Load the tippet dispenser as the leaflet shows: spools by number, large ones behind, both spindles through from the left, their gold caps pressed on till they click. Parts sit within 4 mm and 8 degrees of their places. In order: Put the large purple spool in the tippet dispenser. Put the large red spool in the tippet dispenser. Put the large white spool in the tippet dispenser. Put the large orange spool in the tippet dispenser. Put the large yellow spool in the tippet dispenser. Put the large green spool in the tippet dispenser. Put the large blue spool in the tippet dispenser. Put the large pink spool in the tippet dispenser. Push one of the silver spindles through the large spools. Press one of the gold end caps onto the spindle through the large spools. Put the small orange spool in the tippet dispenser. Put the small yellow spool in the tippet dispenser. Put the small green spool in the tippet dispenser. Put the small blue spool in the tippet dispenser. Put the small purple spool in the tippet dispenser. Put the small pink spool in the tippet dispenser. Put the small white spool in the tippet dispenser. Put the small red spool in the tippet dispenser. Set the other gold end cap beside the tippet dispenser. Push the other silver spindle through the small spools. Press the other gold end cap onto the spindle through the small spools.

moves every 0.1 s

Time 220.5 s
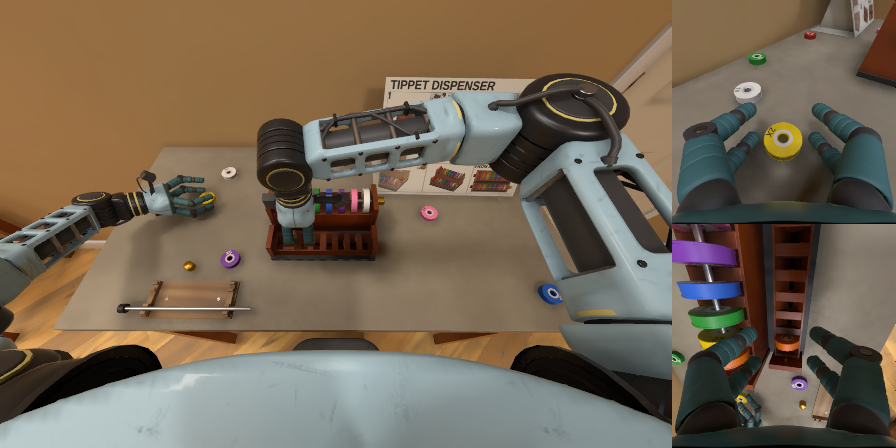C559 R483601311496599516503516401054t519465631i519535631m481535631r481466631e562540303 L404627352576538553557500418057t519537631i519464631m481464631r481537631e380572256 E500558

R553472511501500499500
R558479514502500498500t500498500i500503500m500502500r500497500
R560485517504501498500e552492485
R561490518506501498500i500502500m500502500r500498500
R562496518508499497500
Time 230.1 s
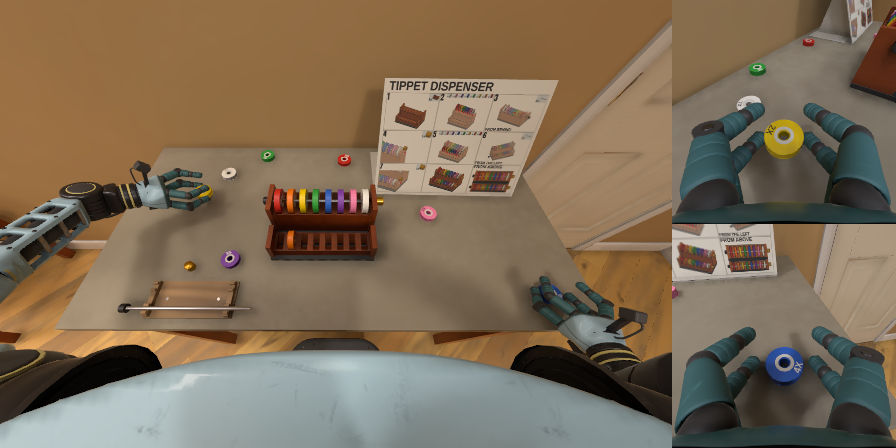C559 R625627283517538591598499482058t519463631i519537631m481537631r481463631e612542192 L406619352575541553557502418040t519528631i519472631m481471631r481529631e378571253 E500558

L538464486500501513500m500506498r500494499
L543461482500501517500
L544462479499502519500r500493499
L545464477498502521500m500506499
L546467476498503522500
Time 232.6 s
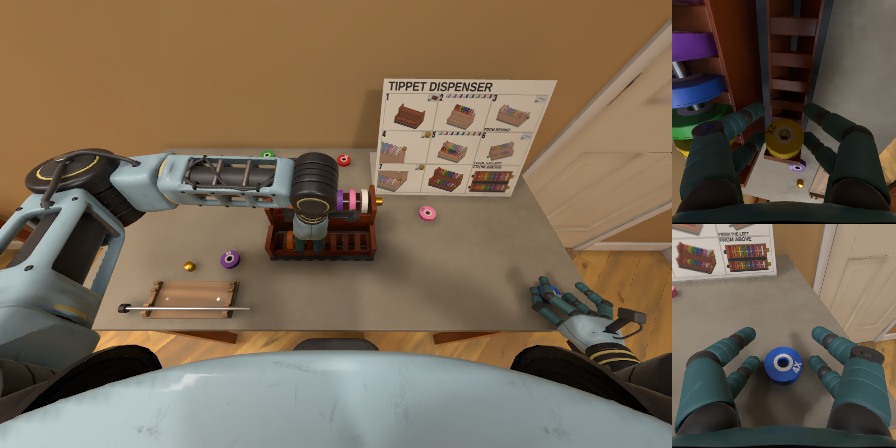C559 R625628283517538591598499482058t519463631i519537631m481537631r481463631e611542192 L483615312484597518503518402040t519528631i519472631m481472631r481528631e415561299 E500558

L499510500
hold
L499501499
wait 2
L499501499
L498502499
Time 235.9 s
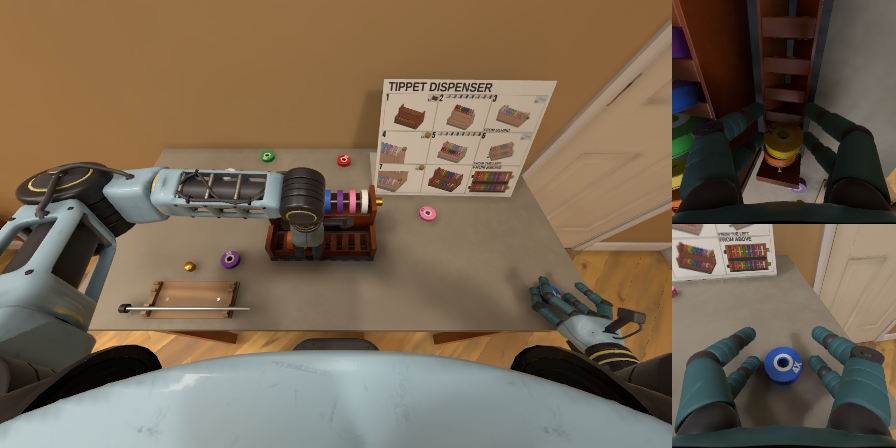C559 R625628283517538591598499482058t519463631i519537631m481537631r481463631e611542192 L483621312494598518504518402040t519528631i519472631m481471631r481528631e411564296 E500558

L500500499500501495500
L500500499500500496500
L500500499500500497500m500508499
hold
hold
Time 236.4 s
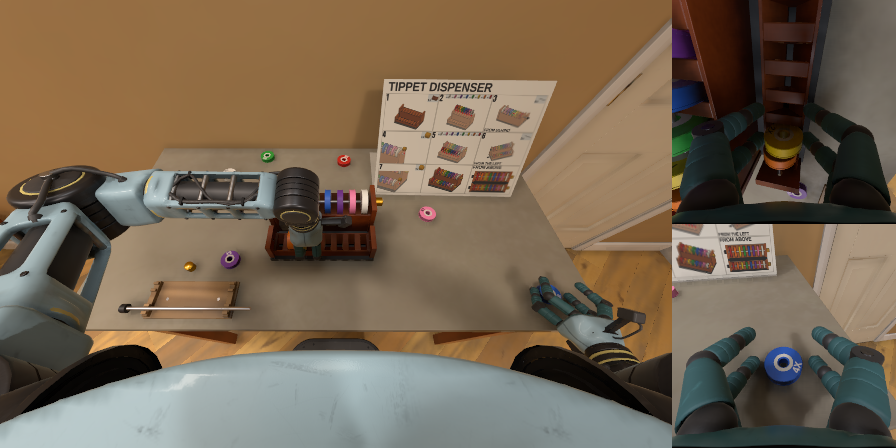C559 R625628283517538591598499482058t519463631i519537631m481537631r481463631e611542192 L483621312498598518504518402039t519528631i519472631m481471631r481528631e408564295 E500558

hold
Lt500506500i500494500m500501499r500501499
Lr500503499
Lm500500499r500504499
Lm500499500
Lm500498500r500504500
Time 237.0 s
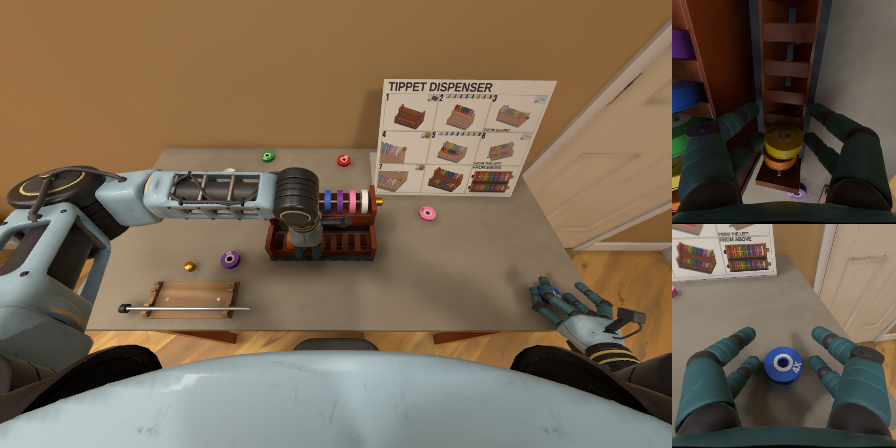C559 R625628283517538591598499482058t519463631i519537631m481537631r481463631e611542192 L483621312498598518504518402051t519534631i519467631m481470630r481531630e408564295 E500558

Lm500498501r500503501
Lm500497501
hold
Lm500498500
hold
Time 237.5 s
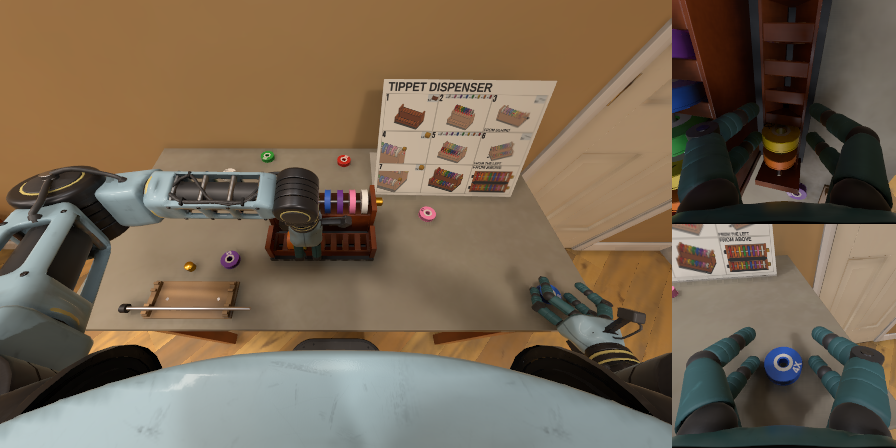C559 R625628283517538591598499482058t519463631i519537631m481537631r481463631e611542192 L483621312498598518504518402051t519534631i519467631m481467631r481534631e408564295 E500558

hold
L499494498
L499488497
L499478495
L498469495
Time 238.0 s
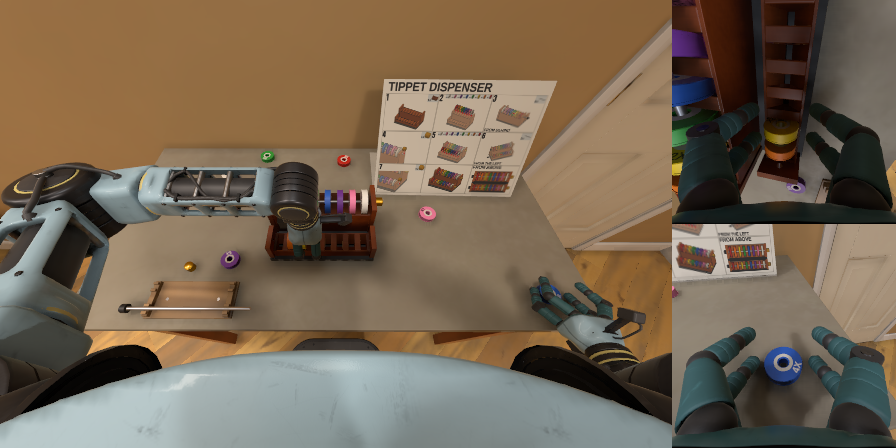C559 R625628283517538591598499482058t519463631i519537631m481537631r481463631e611542192 L483617311498598518504518402051t519534631i519466631m481466631r481534631e408563295 E500558

L495458501503497498500
L490450510505494496500e487477497
L485449524508490493500
L480453535510488491500
L477461543512486489500
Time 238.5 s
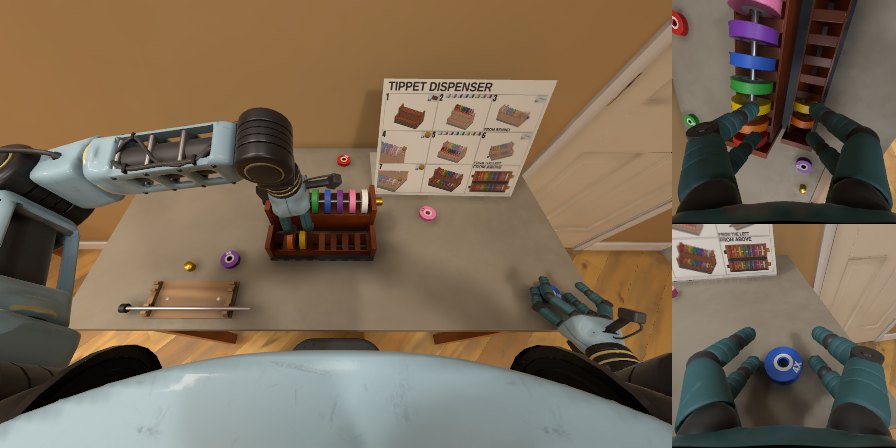C559 R625628283517538591598499482058t519463631i519537631m481537631r481463631e611542192 L479597319504596527517526405051t519534631i519466631m481466631r481534631e403555293 E500558

L476468547512486488500t500503500i500496500m500497500r500503500
L474475549513485487500
L473482549513485486500i500497500
L473489547513485485500
L474496546513486484500
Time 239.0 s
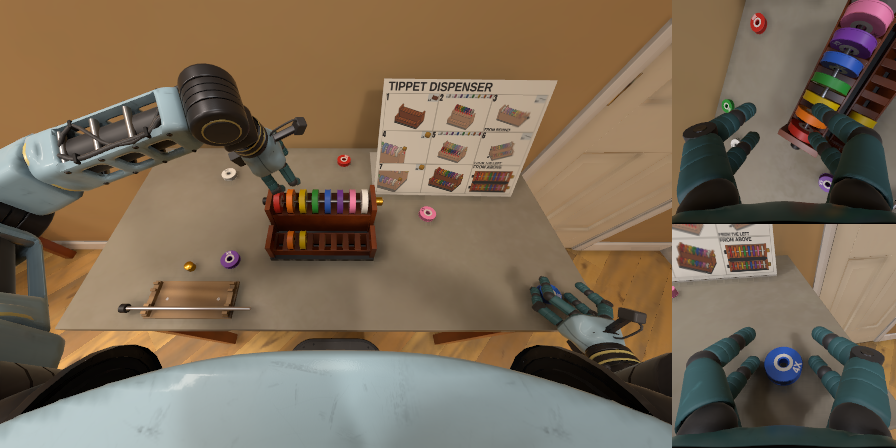C559 R625628283517538591598499482058t519463631i519537631m481537631r481463631e611542192 L469588340514588545542536417057t519536631i519463631m481463631r481537631e393554285 E500558

L474504544512486483500e481508479
L474511543512486483500
L476517542511487482500
L477522541511488482500
L478525541511488481500
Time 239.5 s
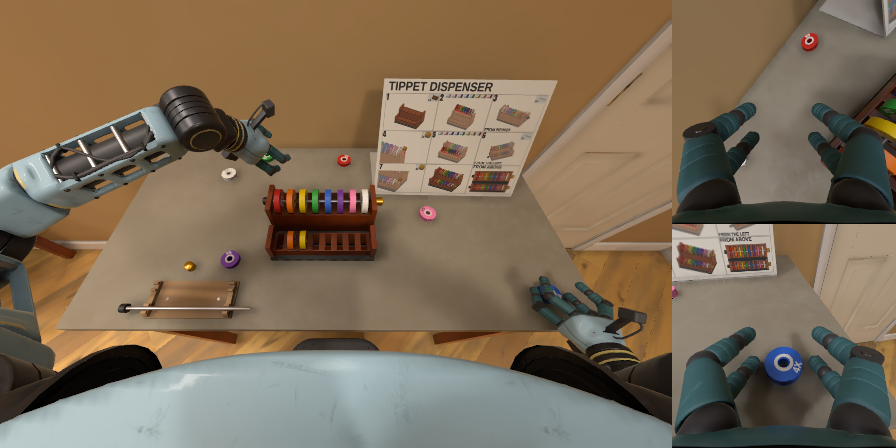C559 R625628283517538591598499482058t519463631i519537631m481537631r481463631e611542192 L460593359525575561566534432057t519536631i519463631m481463631r481537631e387559278 E500558

L478527541511488480500
L478528541510489479500
L478529541510490479500
L478531542510491479500
L478534544509491479500e509521504
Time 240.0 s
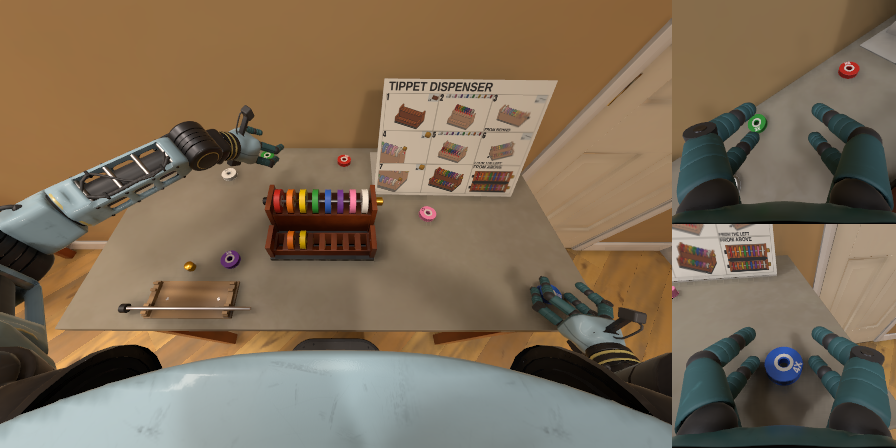C559 R625628283517538591598499482058t519463631i519537631m481537631r481463631e611542192 L451604377534557575583520448057t519536631i519463631m481463631r481537631e386567275 E500558

L477536546508492479500
L477536546507493481500
L480529538506495485500
L485523528505497490500
L491518520503498493500e515490519
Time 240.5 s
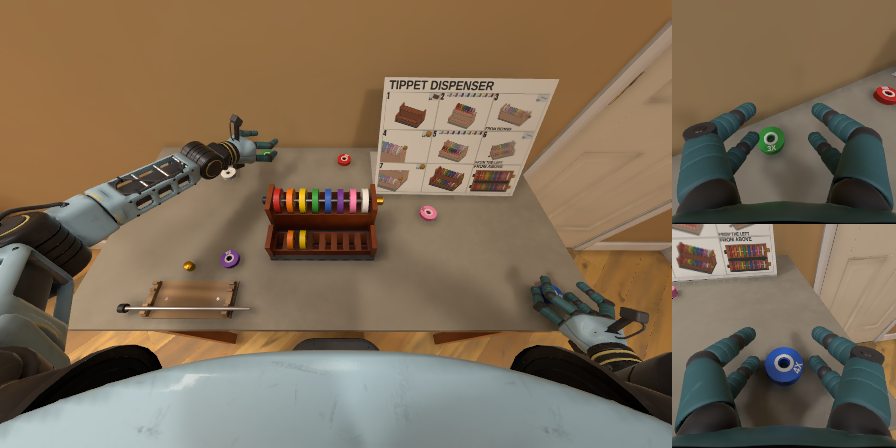C559 R625627283517538591598499482058t519463631i519537631m481537631r481463631e611542192 L443616393539542581589503455057t519536631i519463631m481463631r481537631e393572280 E500558

L494518517502498494500e518475526
L492516516502498495500e522466531
L490519513502498497500
L491520508
L495520503
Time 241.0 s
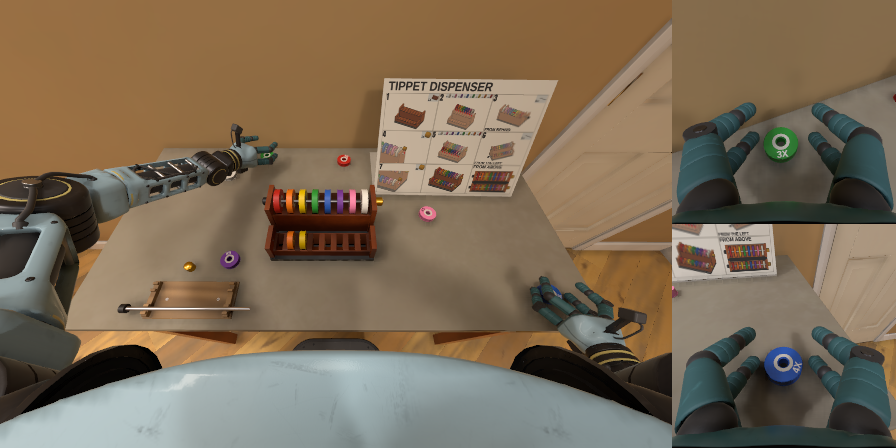C559 R625628283517538591598499482058t519463631i519537631m481537631r481463631e611542192 L441625399540538583590499457057t519536631i519463631m481463631r481537631e400564289 E500558

L498516500
L499510499
hold
hold
hold
L500501500
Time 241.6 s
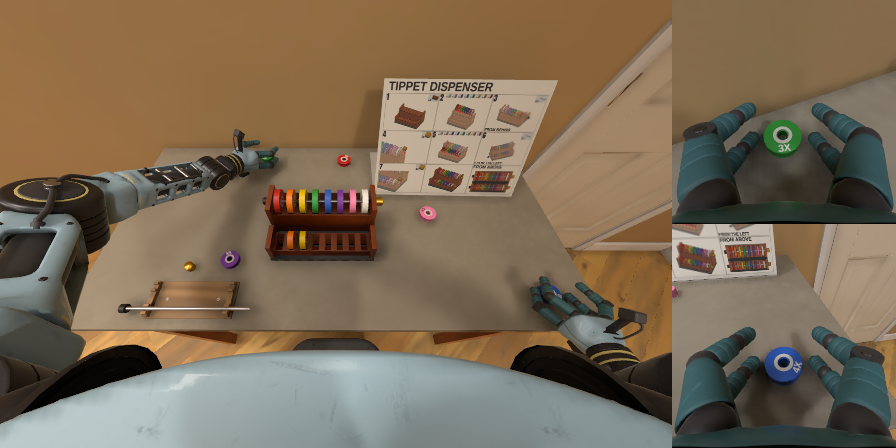C559 R625628283517538591598499482058t519463631i519537631m481537631r481463631e611542192 L440628399540538583590499457057t519536631i519463631m481463631r481537631e403566291 E500558

L499502501i500501500m500501500r500499500
L499503501t500494500i500510499m500510499r500490499
Lt500497500i500504500m500503500r500496500
L499501500t500491499i500513498m500513498r500487498
Lt500500501i500498500m500498500r500502500
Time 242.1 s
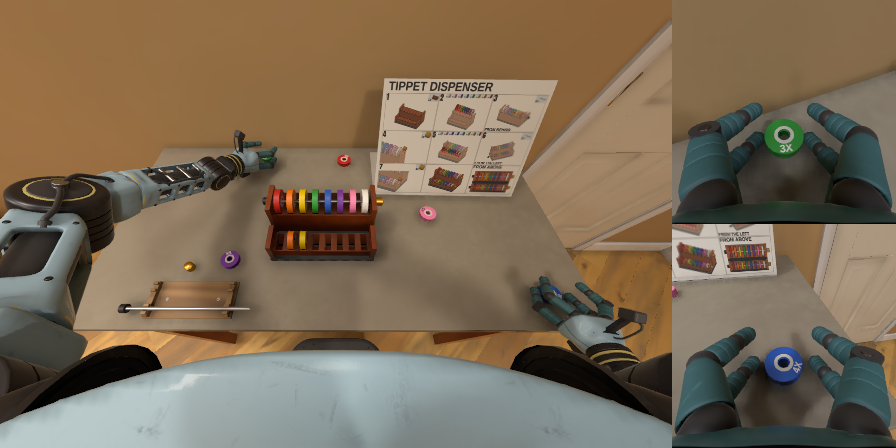C559 R625628283517538591598499482058t519463631i519537631m481537631r481463631e611542192 L440629400540538583590499457042t519530630i519472630m481471630r481529631e404566291 E500558

Lt500501501i500497501
Lt500502501i500496501m500497501r500503501
hold
Lt500496499i500504500m500504500r500496500
Lt500493498i500510498m500510498r500490498
Lt500485496i500522494m500523494r500477494
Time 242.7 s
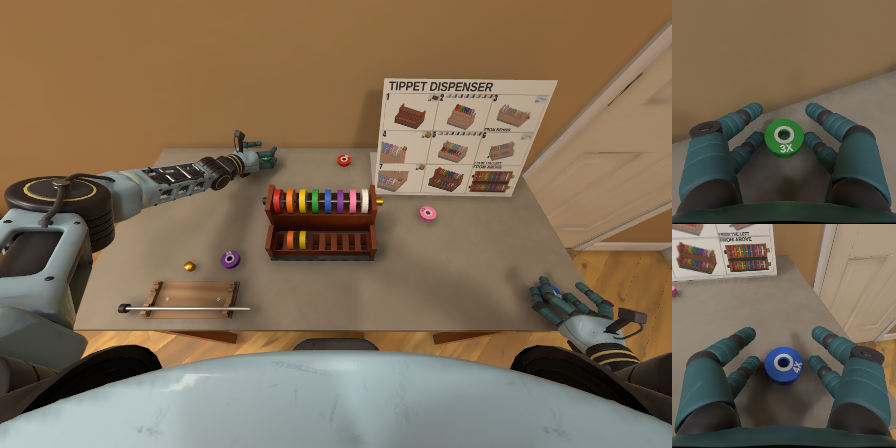C559 R625628283517538591598499482058t519463631i519537631m481537631r481463631e611542192 L440629400540538583590499457041t519529631i519472631m481471631r481529631e404566292 E500558

Lt500479494i500530489m500531489r500469489
Lt500504502i500494502m500500501r500500501
hold
hold
hold
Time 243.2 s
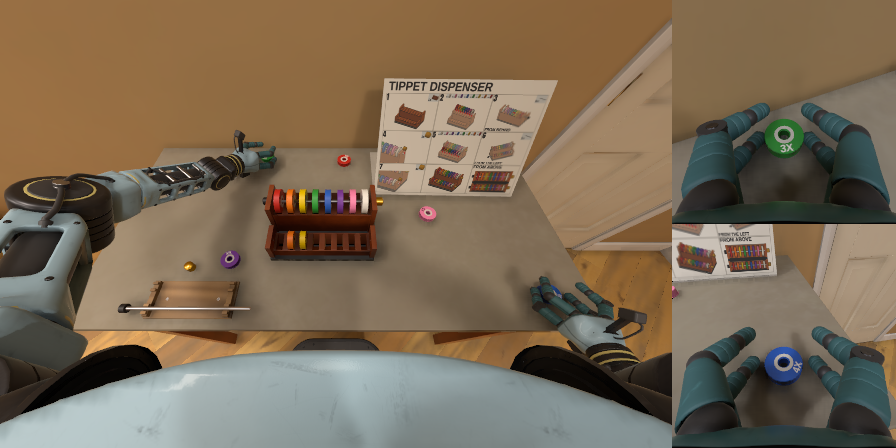C559 R625628283517538591598499482058t519463631i519537631m481537631r481463631e611542192 L440629400540538583590499457035t519527631i519475631m481471631r481530632e404566292 E500558

L500492499r500498500
L500485499
L500479499m500502500
L500478498r500497499
L500484498
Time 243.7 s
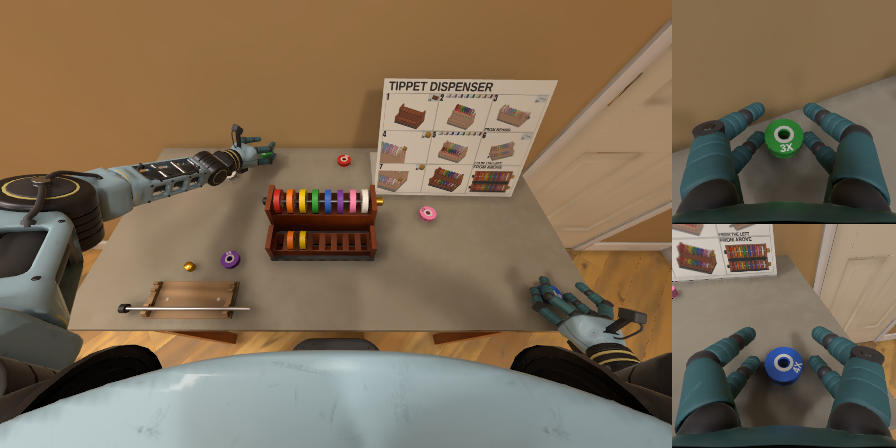C559 R625628283517538591598499482058t519463631i519537631m481537631r481463631e611542192 L440624400540538583590499457040t519528631i519472631m481471632r481529632e401564290 E500558

Lm500503500
Lm500503499r500497499
Lm500504499
hold
hold
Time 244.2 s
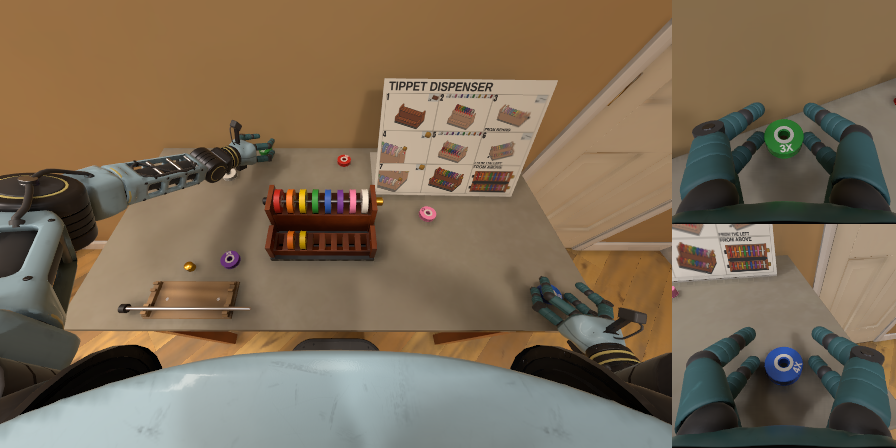C559 R625628283517538591598499482058t519463631i519537631m481537631r481463631e611542192 L440622400540538583590499457040t519528631i519472631m481471631r481529631e401563290 E500558

L505493495500500501500m500504499
L514486490499502502500r500496500e486517485
L520478482498502506500
L525473474497503510500m500504499e482531473
L524469468497501515500
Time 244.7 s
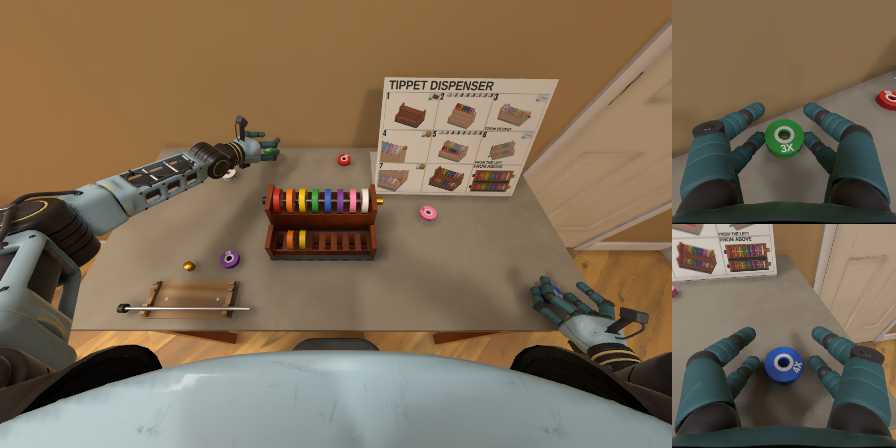C559 R625627283517538591598499482058t519463631i519537631m481537631r481463631e611542192 L447617395540543581589503455040t519528631i519472631m481472631r481529631e395571283 E500558

L527468465497502517500r500495499
L530470462496504518500
L530470459494506519500
L529471458493507520500e495478504
L527472457492507520500r500495499
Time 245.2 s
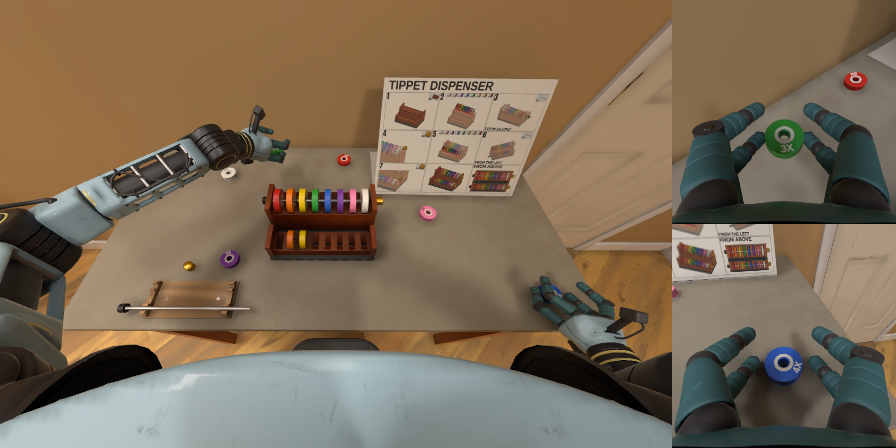C559 R625627283517538591598499482058t519463631i519537631m481537631r481463631e611542192 L458604379531557576583523449040t519528631i519472631m481472631r481529631e391568280 E500558

L525475457491508520500
L523476457490509520500
L522479457489509520500m500504500
L520479457489510520500
L520481457489510519500
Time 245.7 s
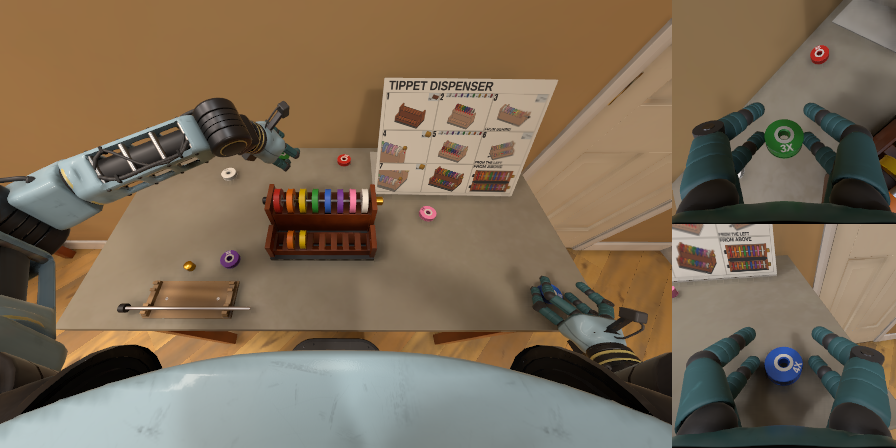C559 R625627283517538591598499482058t519463631i519537631m481537631r481463631e611542192 L467595362520574565568537437040t519528631i519472631m481471631r481528631e393561284 E500558

L519482457489511518500e514479516
L520485456488511518500m500505499
L519487456488512518500
L519490455488512517500
L519494454487512516500r500495499e522480517
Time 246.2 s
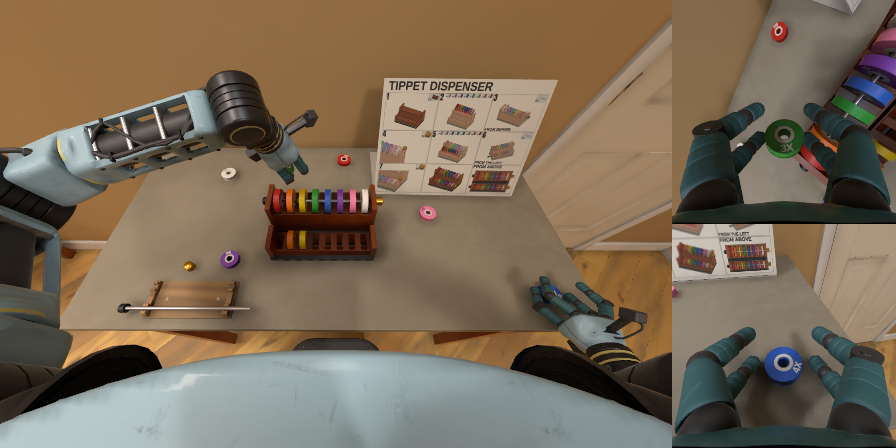C559 R625627283517538591598499482058t519463631i519537631m481537631r481463631e611542192 L474589344508586550546542422040t519528631i519472631m481472631r481528631e399554290 E500558

L519500453486512516500
L521506452486513516500
L522514452486513515500
L523521454486513513500
L521529457486512512500
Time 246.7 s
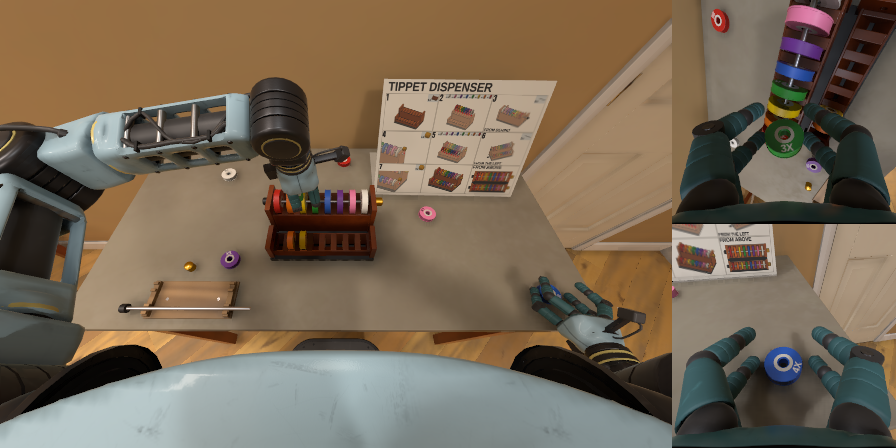C559 R625628283517538591598499482058t519463631i519537631m481537631r481463631e611542192 L483592325496594533522533408040t519528631i519472631m481472631r481528631e409550297 E500558

L520535462487511511500e530509513
L516539470489510509500
L512540477491508507500
L507537485493506505500
L504533491495504503500
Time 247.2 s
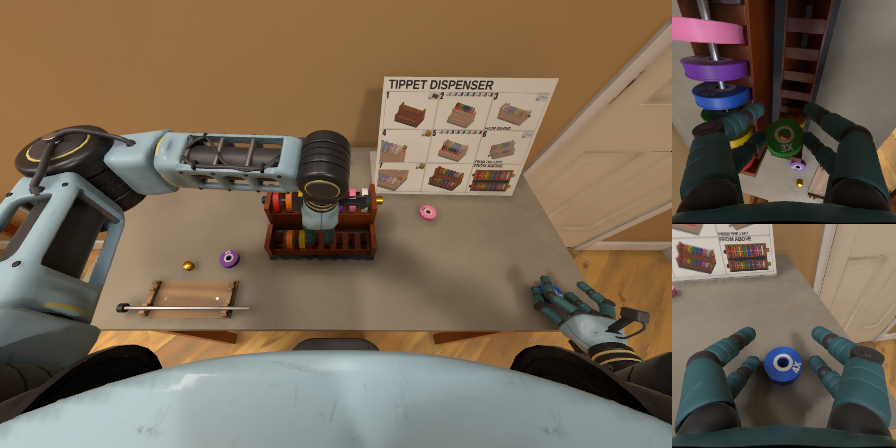C559 R625627283517538591598499482058t519463631i519537631m481537631r481463631e610541192 L489607313487597520506521402040t519528631i519472631m481472631r481528631e420555301 E500558

L501526497
L500520499
L499512500
hold
hold
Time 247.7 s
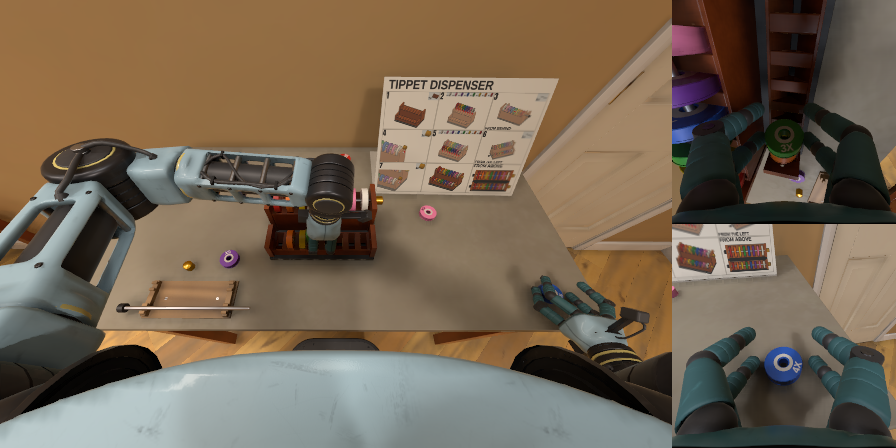C559 R625627283517538591598499482058t519463631i519537631m481537631r481463631e611541192 L490615312486597518504518402040t519528631i519472631m481472631r481528631e421558301 E500558

hold
hold
L499501499
L500503499500499500500
L500505498
L500505498
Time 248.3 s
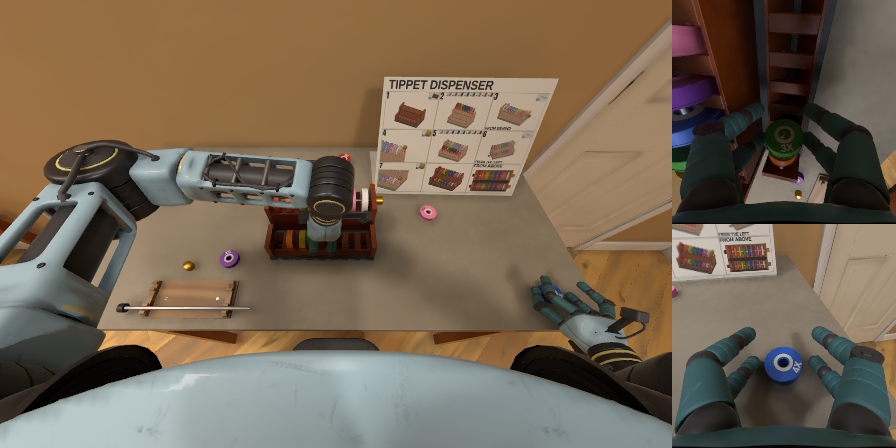C559 R625627283517538591598499482058t519463631i519537631m481537631r481463631e611541192 L490616312486597517505518402040t519528631i519472631m481472631r481528631e421559301 E500558

L499505498
L499504499
L498504499
L499504499
L499505498
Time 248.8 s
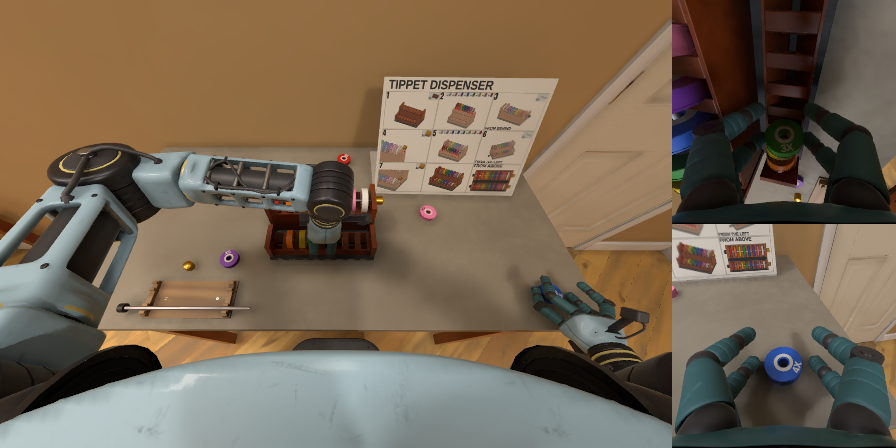C559 R625627283517538591598499482058t519463631i519537631m481537631r481463631e611541192 L490618312486597517505518402040t519528632i519472631m481472631r481528631e421560301 E500558

L499505499
hold
hold
L499500499
hold
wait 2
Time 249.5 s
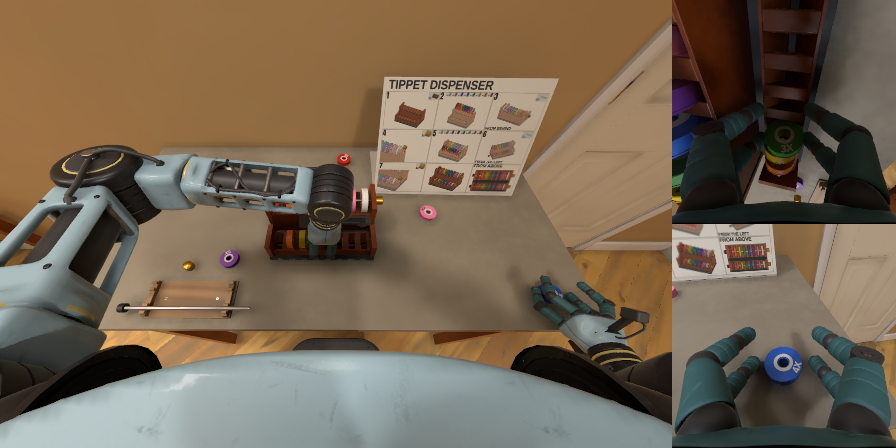C559 R625627283517538591598499482058t519463631i519537631m481537631r481463631e611541192 L490620312486597517505518402040t519528631i519472631m481472631r481528631e421561301 E500558

hold
L500500499500501499500
L500500499500501497500
L500499499500501496500
L500499499500501495500
L499499498500501495500
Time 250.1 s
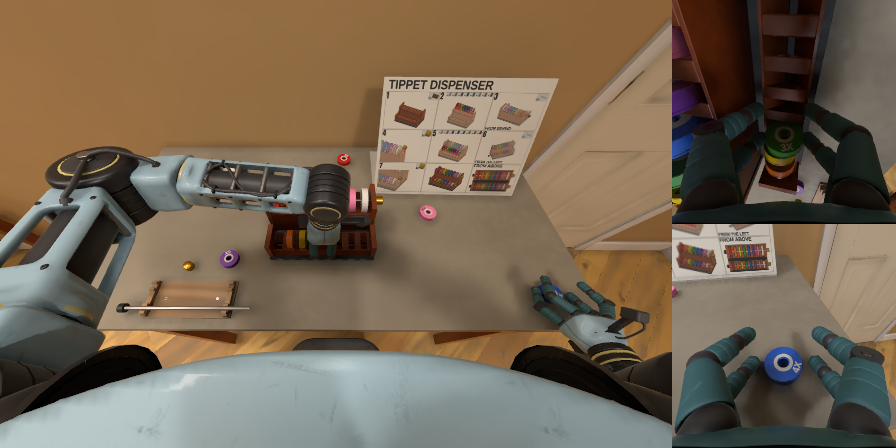C559 R625627283517538591598499482058t519463631i519537631m481537631r481463631e611541192 L490619312490598518504518402040t519528631i519472631m481472631r481528631e419561300 E500558

L500500498500501495500
L500499497500501495500m500505499
L500499498500500495500
L500499498500500495500
L500499498500500496500r500496500e494498498
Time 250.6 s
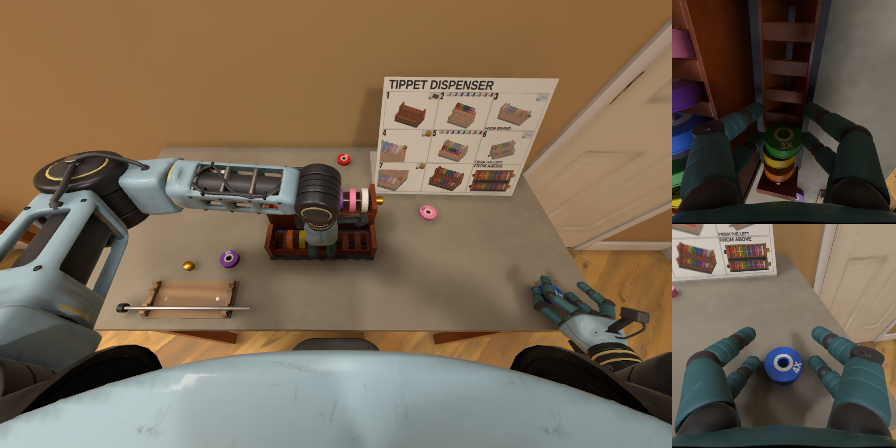C559 R625627283517538591598499482058t519463631i519537631m481537631r481463631e611541192 L491619311497598518504518402040t519528632i519472631m481472631r481527631e416562299 E500558

Lm500505499
hold
L499500499r500498500
Lm500503499
hold
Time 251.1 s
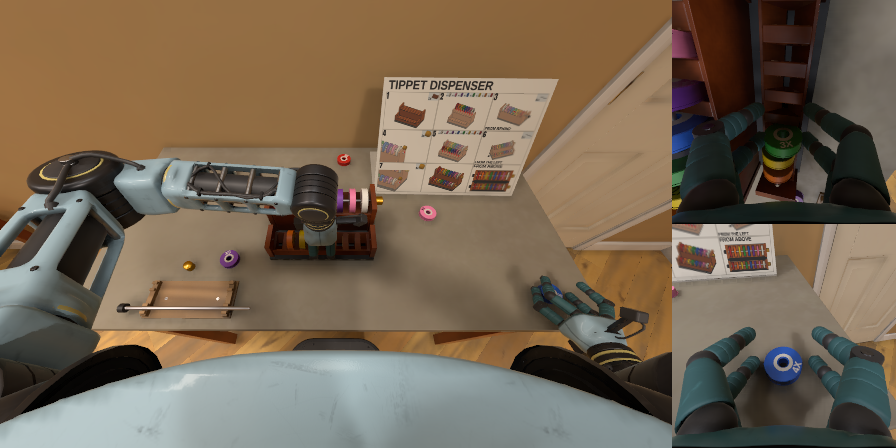C559 R625627283517538591598499482058t519463631i519537631m481537631r481463631e611542192 L491619311499598518505518402040t519528632i519472631m481474631r481526631e415561298 E500558

Lr500499500
Lm500502500
hold
Lr500499499
Lm500502500
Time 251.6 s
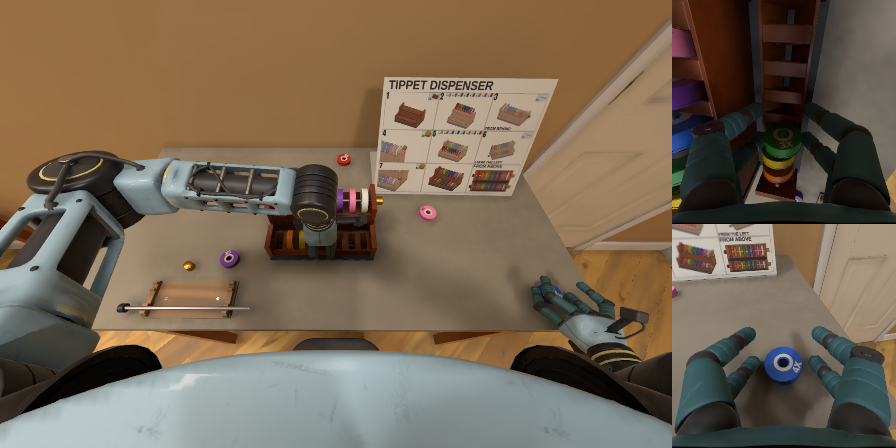C559 R625627283517538591598499482058t519463631i519537631m481537631r481463631e611542192 L491619311499598518505518402040t519528631i519472631m481473631r481527631e415561298 E500558

Lm500501500r500500499
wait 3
Lm500501500
hold
Lt500506500i500494500m500494500r500507501
Lm500493500r500508501
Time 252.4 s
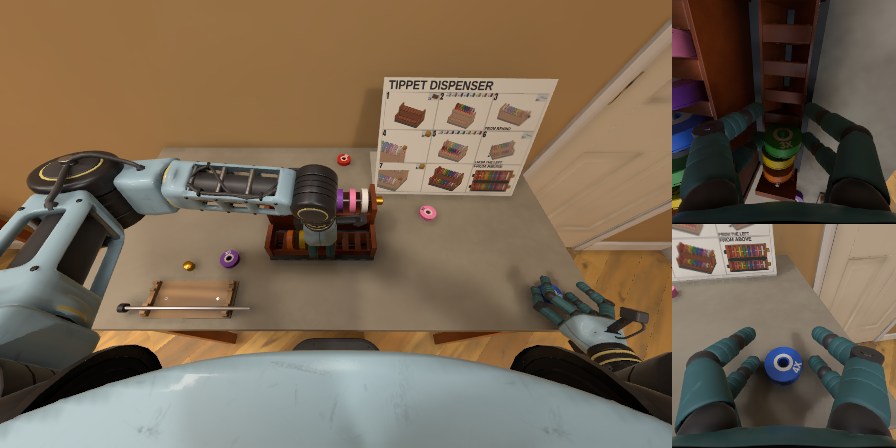C559 R625627283517538591598499482058t519463631i519537631m481537631r481463631e611542192 L491620311499598518505518402042t519529632i519471631m481472631r481528631e415561298 E500558

Lm500493500
Lm500496500r500503500
Lm500499500
hold
Lr500499500
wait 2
L499494498
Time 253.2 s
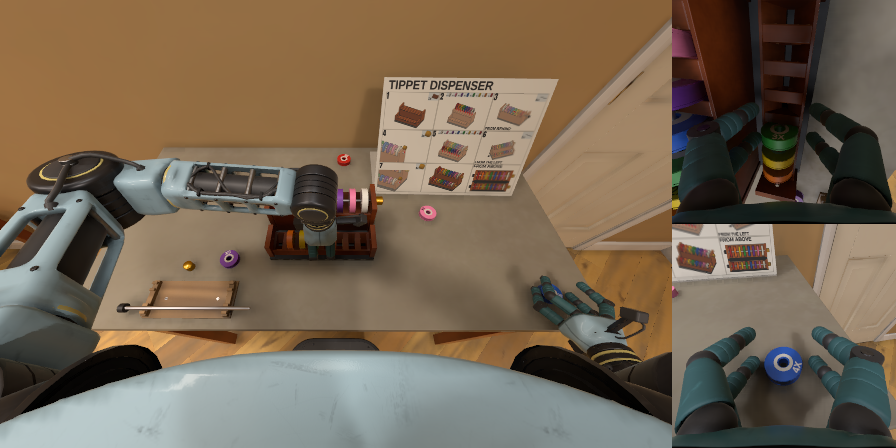C559 R625627283517538591598499482058t519463631i519537631m481537631r481463631e611542192 L491620311499598518505518402051t519534631i519466631m481466631r481534631e415561298 E500558

L499488497
L499479495
L497472494500501499500
L486467494498502495500
L473468494495503490500
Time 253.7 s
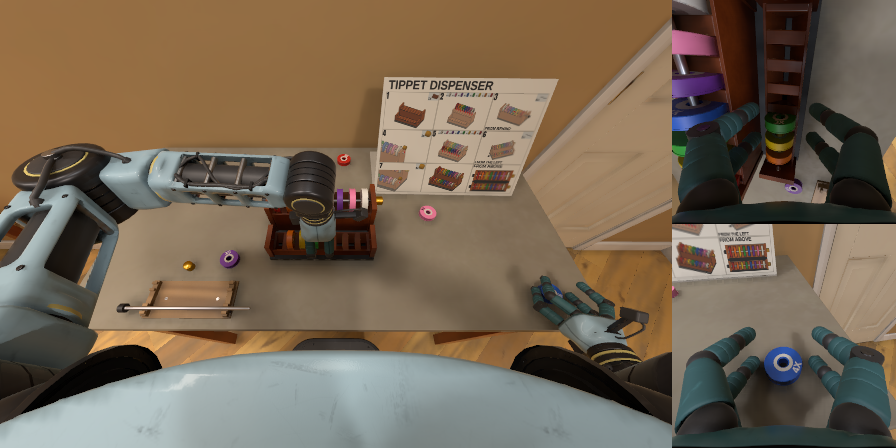C559 R625627283517538591598499482058t519463631i519537631m481537631r481463631e611542192 L490611309501598517504517402051t519534631i519466631m481466631r481534631e413558298 E500558

L461476494492505486500
L455485494490508483500
L455492495490509482500
L458495494490510481500t500503500i500497500m500497500r500503500
L461498494490510481500
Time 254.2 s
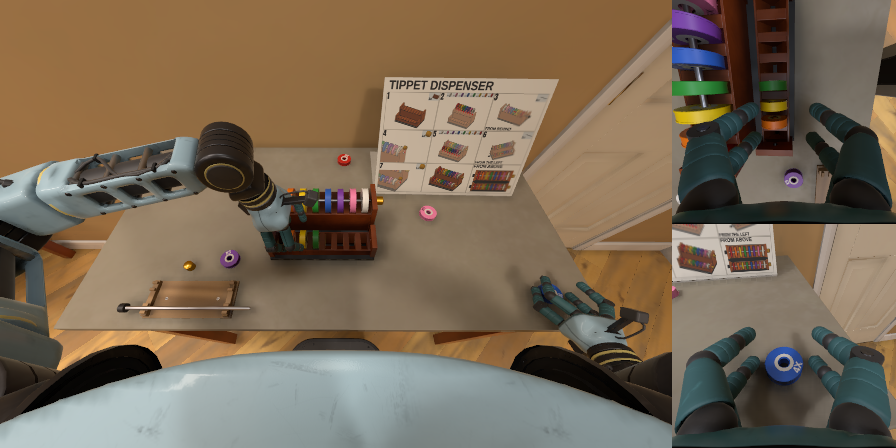C559 R625627283517538591598499482058t519463631i519537631m481537631r481463631e611542192 L475604307525597504496505400052t519534631i519466631m481466631r481534631e389558280 E500558

L463501493491510481500
L464503493492510481500
L464504493492510481500
L465506494493509481500
L465508495493509480500
